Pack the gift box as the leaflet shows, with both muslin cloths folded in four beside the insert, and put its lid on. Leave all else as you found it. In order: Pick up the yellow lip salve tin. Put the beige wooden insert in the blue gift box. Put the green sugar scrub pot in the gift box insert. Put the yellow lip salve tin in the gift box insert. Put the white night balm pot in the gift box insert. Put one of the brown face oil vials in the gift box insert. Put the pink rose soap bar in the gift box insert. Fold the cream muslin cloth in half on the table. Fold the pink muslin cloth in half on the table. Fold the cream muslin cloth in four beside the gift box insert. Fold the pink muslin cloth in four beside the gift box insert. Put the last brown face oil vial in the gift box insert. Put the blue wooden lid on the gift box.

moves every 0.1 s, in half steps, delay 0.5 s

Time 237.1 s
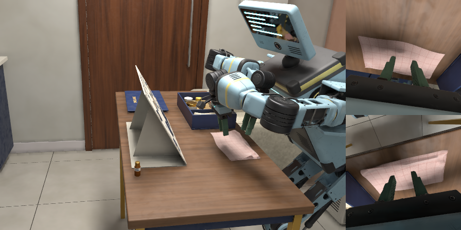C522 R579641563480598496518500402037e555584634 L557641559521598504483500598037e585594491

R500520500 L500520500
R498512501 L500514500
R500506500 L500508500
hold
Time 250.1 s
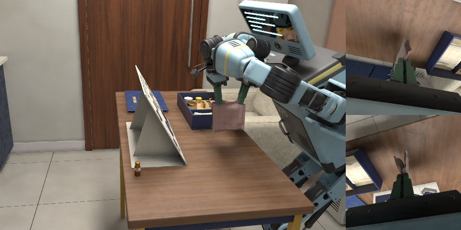C522 R570610565479598496518500402003e558569640 L550610562520598503483500598004e585572501

B500469500
B500472500
B500477500
B501483500
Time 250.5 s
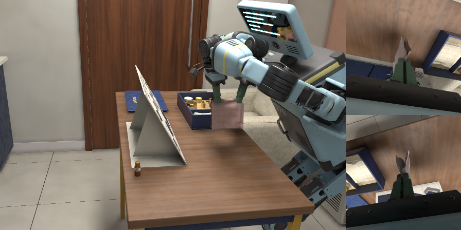C522 R568610575479598496517500402003e556569649 L548610571520598504483500598004e583572510

B501491500
hold
hold
hold
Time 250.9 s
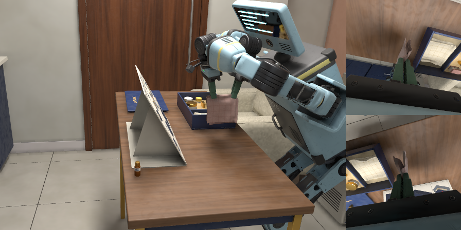C522 R566610586479598496518500402003e554569661 L546610582520598503483500598004e581572522

hold
hold
hold
hold
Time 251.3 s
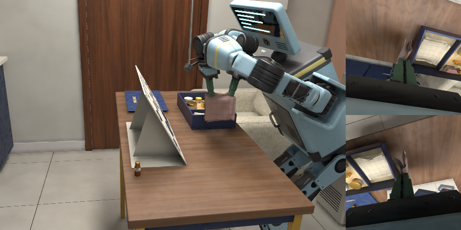C522 R566610589479598496518500402003e553569663 L545610585521598503483500598004e580572524

hold
hold
hold
hold
